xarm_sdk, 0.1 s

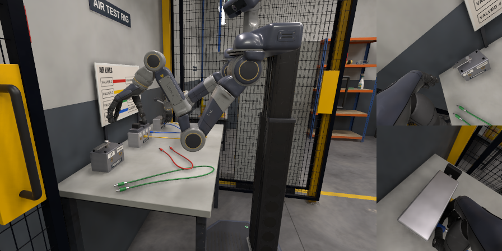R 540 -533 42, 24 26 -93, 0 -96 -27, 1, tips 16 35 107, 18 56 109, 7 45 63, -10 43 56, -22 42 51. L 497 237 263, 0 0 -100, -100 0 0, 96, tips 15 12 123, 21 -106 124, 4 -106 125, -13 -107 122, -28 -104 102. Base. Camera 209 941 430, 9 -96 -26, -100 -9 0
right.set_servo_cartesian([540.1, -532.6, 41.8, -163.9, -13.3, -3.6])
right.set_gripper_position(5)
right.move_thumb(16.5, 34.9, 106.7)
right.move_index(18.4, 55.5, 109.2)
right.move_middle(6.7, 45.4, 62.7)
right.move_ring(-10.1, 43.1, 55.5)
right.move_little(-22.1, 41.8, 50.6)
left.set_servo_cartesian([496.6, 237.3, 263.0, 180.0, -0.1, -90.0])
left.set_gripper_position(850)
left.move_thumb(15.0, 12.0, 123.1)
left.move_index(21.1, -105.7, 124.2)
left.move_middle(4.0, -106.2, 125.3)
left.move_ring(-12.6, -106.9, 121.5)
left.move_little(-28.2, -104.4, 102.2)
base.move(0.0, 0.0, 0.0)

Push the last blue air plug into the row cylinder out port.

right.set_servo_cartesian([550.4, -533.4, 43.3, -164.0, -13.8, -3.4])
right.set_gripper_position(0)
right.move_thumb(20.7, 58.2, 90.5)
right.move_index(24.4, 32.9, 90.3)
right.move_middle(6.7, 44.7, 62.6)
right.move_ring(-10.2, 43.3, 55.2)
right.move_little(-21.8, 41.8, 50.9)
left.set_servo_cartesian([498.0, 236.8, 262.5, 179.9, 0.0, -90.0])
base.move(0.2, -0.1, 0.0)
